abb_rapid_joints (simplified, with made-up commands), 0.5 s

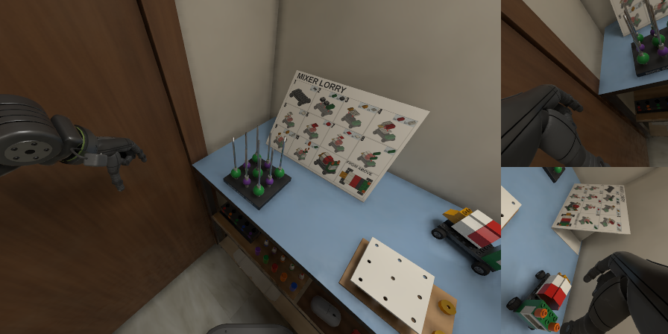R joints 71 139 -69 123 116 -48 -50, 260 -539 225, 16 -36 -92, 91 42 -1, 41, tips 13 3 104, 13 76 106, 6 36 62, -9 34 55, -18 33 50. L joints 96 82 -81 134 76 -73 45, 430 269 201, 0 0 -100, -98 18 0, 52, tips 12 5 104, 12 -84 105, 5 -36 62, -8 -34 56, -18 -33 50. Torso joints 630. Base. Head 0 46. Camera 132 0 522, 70 0 -72, 0 -100 0
T_ROB_R: MoveAbsJ [71.3,138.7,-68.9,123.0,115.6,-47.9,-49.5], v10, fine, tool0;
T_ROB_R: g_MoveTo 40.8;
T_ROB_R: Set_thumb [12.6,2.6,104.5];
T_ROB_R: Set_index [13.1,75.9,105.8];
T_ROB_R: Set_middle [5.6,36.2,62.1];
T_ROB_R: Set_ring [-8.7,34.2,55.3];
T_ROB_R: Set_little [-18.0,33.1,50.0];
T_ROB_L: MoveAbsJ [95.8,81.8,-81.1,133.7,75.7,-72.8,44.5], v10, fine, tool0;
T_ROB_L: g_MoveTo 52.3;
T_ROB_L: Set_thumb [12.4,4.9,104.3];
T_ROB_L: Set_index [12.0,-83.8,105.1];
T_ROB_L: Set_middle [5.4,-36.3,62.2];
T_ROB_L: Set_ring [-8.0,-33.7,55.5];
T_ROB_L: Set_little [-18.0,-33.0,49.7];
Set_torso [630.3];
Set_base [0.0,0.0,0.0];
Set_head [-0.1,45.8];

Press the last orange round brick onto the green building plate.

Stop;
